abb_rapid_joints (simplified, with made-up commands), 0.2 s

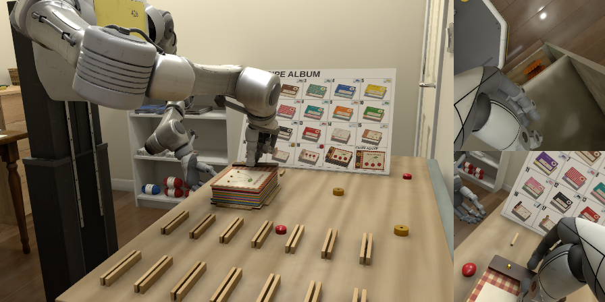R joints 62 46 -77 119 85 -46 -6, 470 -3 911, -19 3 -98, 3 100 3, 6, tips 17 36 122, 18 68 124, 7 49 68, -11 46 60. L joints -14 51 -75 128 -35 -70 -92, 275 232 752, 94 0 -34, 34 1 94, 14, tips 16 -36 134, 25 -66 136, 6 -66 135, -11 -67 131. Torso joints 773. Base. Camera 778 -938 1198, -36 90 -25, 93 37 -4
T_ROB_R: MoveAbsJ [62.4,46.3,-76.6,119.5,84.8,-46.0,-6.3], v10, fine, tool0;
T_ROB_R: g_MoveTo 6.4;
T_ROB_R: Set_thumb [17.2,35.7,122.1];
T_ROB_R: Set_index [18.1,68.0,123.6];
T_ROB_R: Set_middle [6.8,48.7,67.9];
T_ROB_R: Set_ring [-10.8,46.4,60.2];
T_ROB_L: MoveAbsJ [-13.6,51.0,-75.0,127.7,-35.5,-70.4,-92.3], v10, fine, tool0;
T_ROB_L: g_MoveTo 14.2;
T_ROB_L: Set_thumb [16.0,-35.5,134.4];
T_ROB_L: Set_index [25.3,-65.7,135.7];
T_ROB_L: Set_middle [6.0,-66.0,135.4];
T_ROB_L: Set_ring [-10.8,-66.6,131.5];
Set_torso [772.9];
Set_base [0.0,0.0,0.0];

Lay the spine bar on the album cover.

T_ROB_R: MoveAbsJ [62.5,46.4,-76.5,119.5,85.1,-46.1,-6.2], v10, fine, tool0;
T_ROB_R: g_MoveTo 8.9;
T_ROB_R: Set_thumb [16.7,33.2,122.1];
T_ROB_R: Set_index [18.1,70.5,123.6];
T_ROB_R: Set_middle [6.8,48.2,69.8];
T_ROB_R: Set_ring [-10.7,45.9,62.2];
T_ROB_L: g_MoveTo 14.1;
T_ROB_L: Set_thumb [15.9,-35.6,134.4];
T_ROB_L: Set_middle [6.0,-65.9,135.3];
Set_base [0.2,0.1,0.0];
